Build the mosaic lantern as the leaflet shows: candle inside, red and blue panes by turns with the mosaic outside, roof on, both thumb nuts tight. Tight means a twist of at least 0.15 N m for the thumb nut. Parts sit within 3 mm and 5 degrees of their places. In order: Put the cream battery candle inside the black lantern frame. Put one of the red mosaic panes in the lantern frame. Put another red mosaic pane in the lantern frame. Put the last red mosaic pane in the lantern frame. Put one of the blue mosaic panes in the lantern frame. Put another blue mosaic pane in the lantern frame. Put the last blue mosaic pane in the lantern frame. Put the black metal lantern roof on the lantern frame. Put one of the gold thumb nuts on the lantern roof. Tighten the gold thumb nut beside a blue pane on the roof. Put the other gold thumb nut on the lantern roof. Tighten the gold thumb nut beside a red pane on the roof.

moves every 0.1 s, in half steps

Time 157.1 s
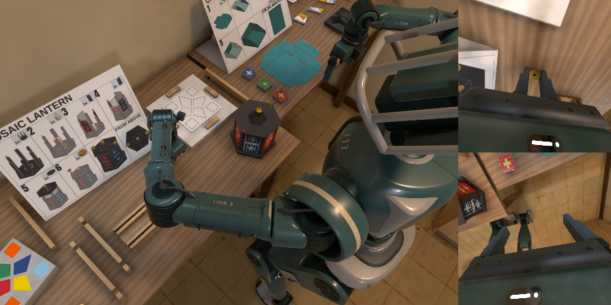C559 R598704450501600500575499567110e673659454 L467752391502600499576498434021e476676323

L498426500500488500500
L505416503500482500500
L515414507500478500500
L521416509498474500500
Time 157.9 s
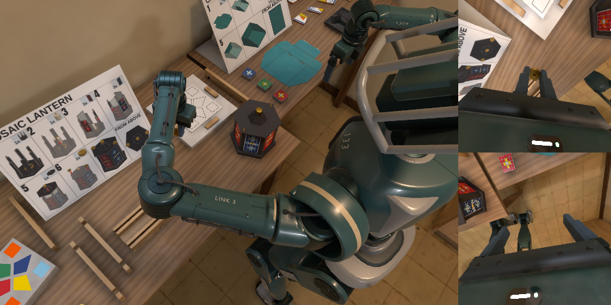C559 R598704450501600500575499567110e673659454 L476716396501600500594499467021e475660322

L540434515500470498500e505468513
L549452519498468500500
L560474526498468500500
L569486532500466500500
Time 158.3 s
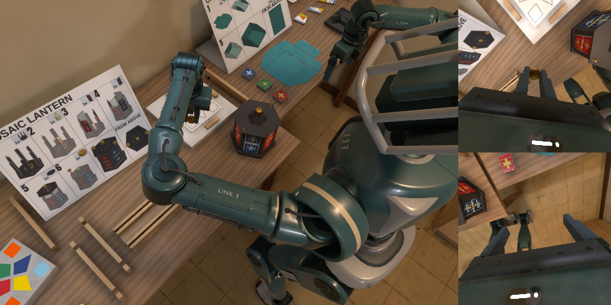C559 R598704450501600500575499567110e673659454 L488707401502600500600498491021e476654326

L574494535500464500500
L574496535500466500500
L572496535500466500500e516488545
L574496537500464498500e520486548
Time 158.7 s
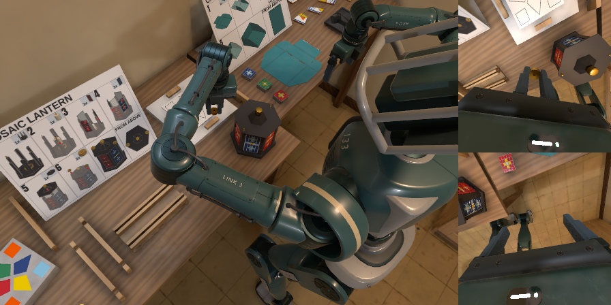C559 R598704450501600500575499567110e673659454 L505706409501600500598499518021e480652337

L575498540502464498500
L572500537500464500500
L571500532500464500500
L570500534500466500500
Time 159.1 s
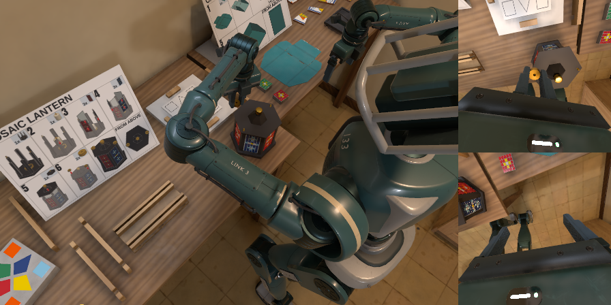C559 R598704450501600500575499567110e673659454 L521706418501600501590498544021e486651348

L572498537500466500500
L577498538500464500500e543486555
L577496538502464500500
L574498537502464498500
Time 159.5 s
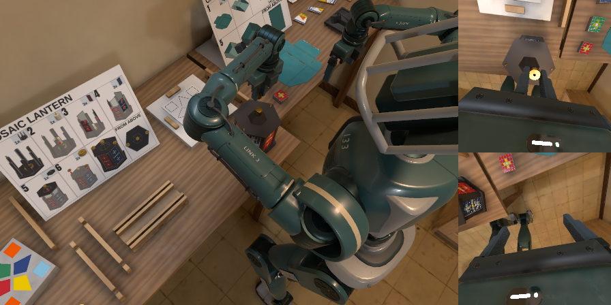C559 R598704450501600500575499567110e673659454 L538705426501600501574499567021e495649360

L566502534500466498500
L553518526500474500500
L539532517502482500500
L521538507
